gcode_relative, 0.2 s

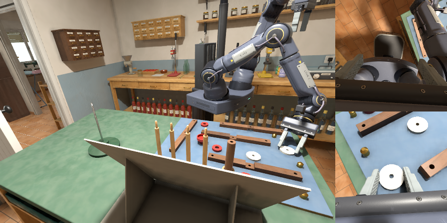R 517 -279 29, 0 -70 -71, -100 -1 0, 47. L 378 -7 469, 0 0 -100, 0 -100 0, 110. Base. Camera 636 -957 459, -74 53 -42, 61 79 -7

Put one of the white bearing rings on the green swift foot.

T1 G91 G1 X-0.2 Y-1.1 Z13.4 A0.0 B0.0 C0.0 S36.9
